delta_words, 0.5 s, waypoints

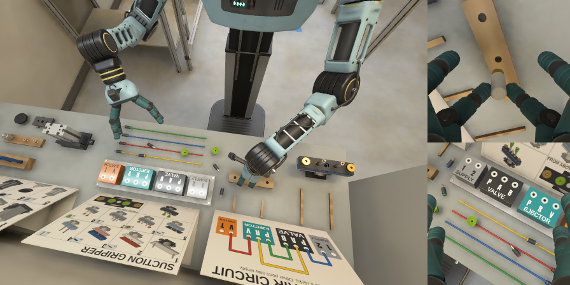R -246 517 245, 24 74 -63, -93 0 -36, 112, tips 19 -66 131, 19 66 131, -19 66 131, -19 -66 131. L 106 703 128, 0 100 0, 48 0 88, 72, tips 19 44 131, 19 -44 131, -19 -14 132, -19 14 132. Base. Camera 803, -4 94 34, 100 4 0

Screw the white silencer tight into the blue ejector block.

R right 0 tipaway 0t500500500i500500500m500500500r500500500 L right 20 up 14 away 5 tipaway 0 open 1t500500500i500500500m500511496r500489496 B500500500
